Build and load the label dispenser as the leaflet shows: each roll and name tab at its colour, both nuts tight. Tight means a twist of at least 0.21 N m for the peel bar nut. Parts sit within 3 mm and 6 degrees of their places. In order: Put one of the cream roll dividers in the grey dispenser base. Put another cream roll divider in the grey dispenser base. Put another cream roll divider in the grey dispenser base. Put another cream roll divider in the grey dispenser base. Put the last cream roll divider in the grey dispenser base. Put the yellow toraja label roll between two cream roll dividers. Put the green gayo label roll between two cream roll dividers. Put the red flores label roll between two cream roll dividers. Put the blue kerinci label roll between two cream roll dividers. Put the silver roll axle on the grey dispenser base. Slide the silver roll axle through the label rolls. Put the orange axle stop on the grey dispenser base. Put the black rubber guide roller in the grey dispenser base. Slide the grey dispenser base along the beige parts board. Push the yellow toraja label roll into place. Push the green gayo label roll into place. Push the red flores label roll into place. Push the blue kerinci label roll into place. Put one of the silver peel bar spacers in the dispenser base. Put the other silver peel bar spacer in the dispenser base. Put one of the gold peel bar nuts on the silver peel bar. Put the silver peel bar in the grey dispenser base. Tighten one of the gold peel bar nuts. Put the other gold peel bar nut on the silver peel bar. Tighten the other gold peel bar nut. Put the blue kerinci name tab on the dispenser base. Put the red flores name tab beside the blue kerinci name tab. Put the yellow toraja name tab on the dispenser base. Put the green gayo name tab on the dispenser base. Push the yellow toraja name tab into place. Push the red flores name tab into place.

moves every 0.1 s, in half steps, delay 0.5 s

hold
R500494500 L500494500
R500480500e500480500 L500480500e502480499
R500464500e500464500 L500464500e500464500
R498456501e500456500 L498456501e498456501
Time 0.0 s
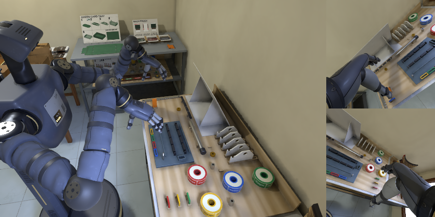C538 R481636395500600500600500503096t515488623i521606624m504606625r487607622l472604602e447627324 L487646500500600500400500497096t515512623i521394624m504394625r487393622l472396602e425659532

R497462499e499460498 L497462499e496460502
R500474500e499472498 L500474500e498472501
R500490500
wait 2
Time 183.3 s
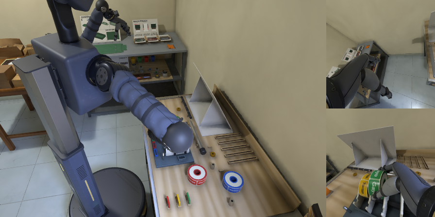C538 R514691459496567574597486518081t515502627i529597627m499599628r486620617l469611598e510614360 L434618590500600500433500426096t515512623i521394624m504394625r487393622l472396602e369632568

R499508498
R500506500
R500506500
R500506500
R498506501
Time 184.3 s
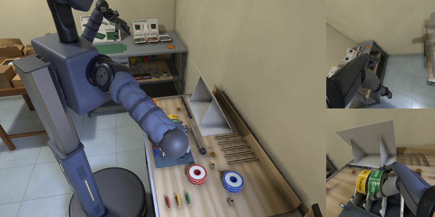C538 R513697459496567574597486518081t515502627i529597627m499599628r486620617l469611598e507620359 L434618590500600500433500426096t515512623i521394624m504394625r487393622l472396602e369632568

R499504498
R499504498
R500498500
hold
hold
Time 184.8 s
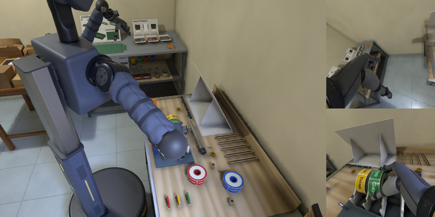C538 R513698459496567574597486517081t515502627i529597627m499599628r486620617l469611598e506621359 L434618590500600500433500426096t515512623i521394624m504394625r487393622l472396602e369632568

hold
hold
hold
hold
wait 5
R501500502
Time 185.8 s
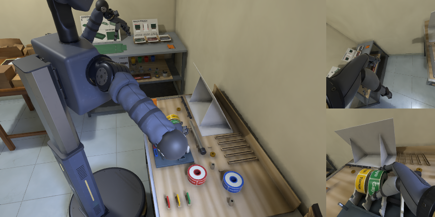C538 R514698459496567574597486518081t515502627i529597627m499599628r486620617l469611598e506621359 L434618590500600500433500426096t515512623i521394624m504394625r487393622l472396602e369632568

R499500503
R499500503
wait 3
Rt497493498i502510497m499513498
Rt497488497i502512496m499515497
Rt497484495i503512495m499515496
R500502500t499492498i501506498m499510498
Rt500503501i500501500m500503500r501500500
Rt501508502i499499500m500499501
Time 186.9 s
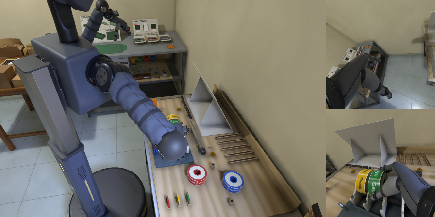C538 R514698459496567574597486517081t515502627i529597627m499599628r486620617l469611598e506622359 L434618590500600500433500426096t515512623i521394624m504394625r487393622l472396602e369632568

Ri499497501m500496502
Rl499502498
Rl498503497
Rl498504497
hold
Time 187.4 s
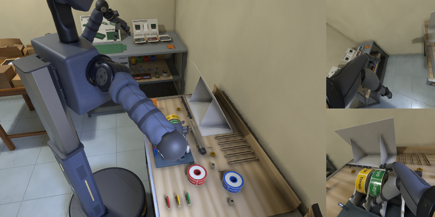C538 R513698459496567574597486518096t512490623i531608623m499617625r485620617l469611598e506622359 L434618590500600500433500426096t515512623i521394624m504394625r487393622l472396602e369632568

Rl499504497
R500498500t500498500i499505498m500500499l501499501
R500490500t499494499i496509497m502501499l501497503
R500480500t499492498i495510496m504501498l501497503
R501468497t499493498i495508497m504502498
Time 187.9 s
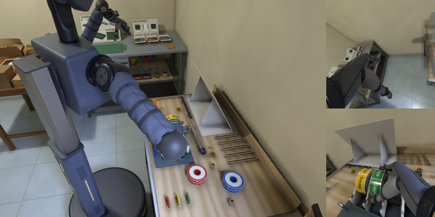C538 R513698459496567574597486518096t513497625i530602625m499613627r486620617l468613596e506622359 L434618590500600500433500426096t515512623i521394624m504394625r487393622l472396602e369632568

R502458495t499495498i497505498
R502454488494498496500t500497499
R502454480486496493500t500498499i499502499
R505456470478494488500
R511460463474492485500t500499500
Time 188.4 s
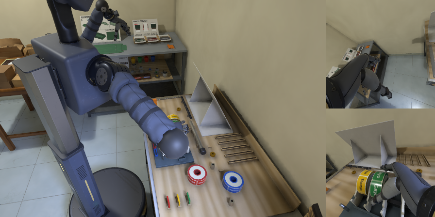C538 R514695459496567574597486517096t512491624i525609623m502614626r486620617l469612597e507620359 L434618590500600500433500426096t515512623i521394624m504394625r487393622l472396602e369632568

R514474460472490485500
R516490459472490485500
R515496457472490485500
R512496456472490485500
R513498458472492484500
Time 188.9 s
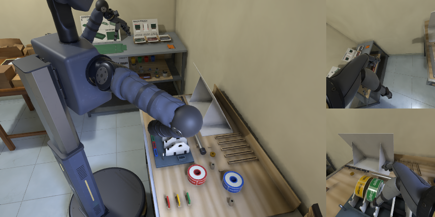C538 R515684453499576565596482523096t512487622i522612621m504615624r486620617l469610599e516602363 L434618590500600500433500426096t515512623i521394624m504394625r487393622l472396602e369632568

R516502459472492484500
R516502459472490485500
R513502458472490485500
R510500457472492484500
R508498456472492484500e508478529
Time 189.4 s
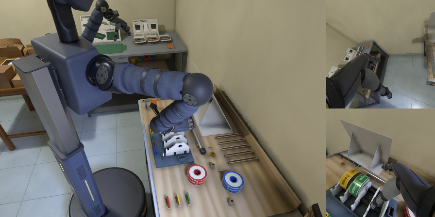C538 R519681441505590544590476537096t512486622i522612622m504615624r486620617l469610599e523582374 L434618590500600500433500426096t515512623i521394624m504394625r487393622l472396602e369632568

R509498458472490484500
R510502457471490486500
R513504458471492486500
R512506461472492484500
R511514463472492484500
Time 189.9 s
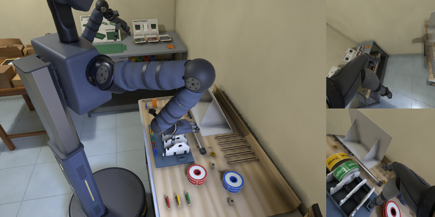C538 R523682429517596521583475550096t512486622i522612622m504615624r486620617l469610599e524574381 L434618590500600500433500426096t515512623i521394624m504394625r487393622l472396602e369632568

R511520468472492485500e510526498
R510526472472490485500
R511530474472490485500
R512532471472492484500
R511530469472492484500
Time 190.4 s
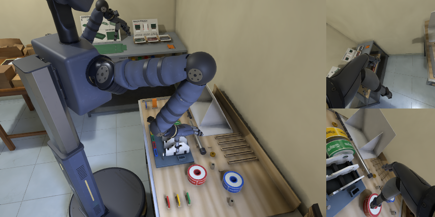C538 R526683417530595497574478563096t512486622i522612622m504615624r486620617l469610599e526571386 L434618590500600500433500426096t515512623i521394624m504394625r487393622l472396602e369632568

R509530470472490485500e482546456
R511530474472490485500
R511530474472490485500
R510530472474492485500
R508526477479494487500
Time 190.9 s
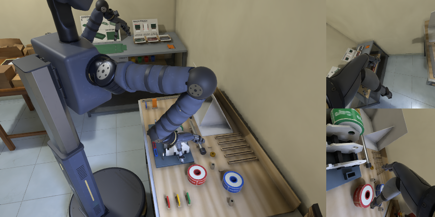C538 R530690408545586476566486574096t512486622i522612622m504615624r486620617l469610599e527581381 L434618590500600500433500426096t515512623i521394624m504394625r487393622l472396602e369632567

R504520483484494492500
R503510492
hold
hold
hold
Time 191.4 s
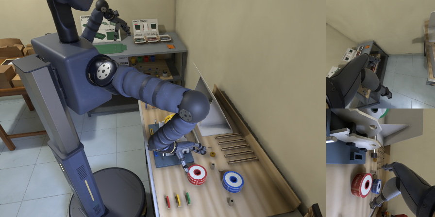C538 R534698400558571460559497581096t512486622i522612622m504615624r486620617l469610599e521593370 L434618590500600500433500426096t515512623i521394624m504394625r487393622l472396602e369632568

hold
hold
R501510497
R505520496499500498500
R510530494
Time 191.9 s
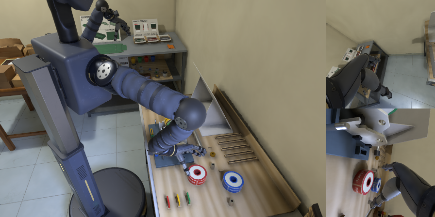C538 R534700398561567458557500582096t512486622i522612622m504615624r486620617l469610599e518597366 L434618590500600500433500426096t515512623i521394624m504394625r487393622l472396602e369632568

R514538492
R512538493
R507534497e478534483
R502532499
R500530500
R499524498
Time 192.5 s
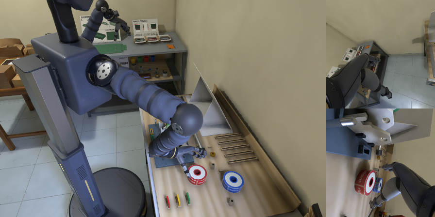C538 R536703398561567458557500582096t512486622i522612622m504615624r486620617l469610599e515601363 L434618590500600500433500426096t515512623i521394624m504394625r487393622l472396602e369632568

R501518497
R500510500
R500504500
hold
hold
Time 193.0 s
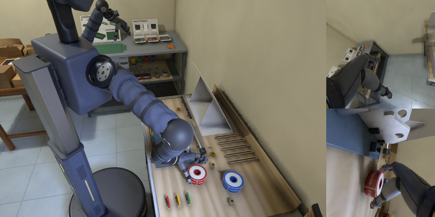C538 R537713397561567458557500582096t512486622i522612622m504615624r486620617l469610599e509611357 L434618590500600500433500426096t515512623i521394624m504394625r487393622l472396602e369632568

hold
Rt501506502i499495502m500489502
Rt502513502i500489504m500485503
Rt503522504i501485505m499485503
Rt503530504i503485504m498486502
Rt503529503i503485503m499487501
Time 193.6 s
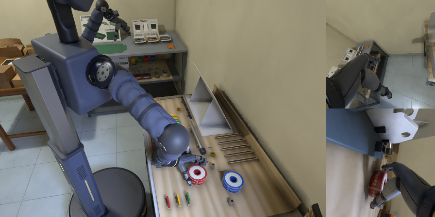C538 R538715396561567458557500582096t512486622i522612622m504615624r486620617l469610599e507613356 L434618590500600500433500426096t515512623i521394624m504394625r487393622l472396602e369632568

Ri504485503m500487501
Ri504484503m500486500
Rm499485500
Ri500485503
hold
